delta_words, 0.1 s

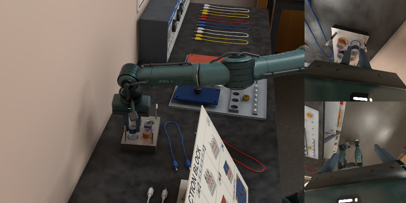R 780 562 1644, 0 100 0, 94 0 35, 110. L -48 817 1175, 3 98 21, -99 0 11, 24. Base. Camera 889, 1 52 85, 100 -2 0

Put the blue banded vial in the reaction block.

R right 0 L down 12 tipaway 0 close 5 B500500500
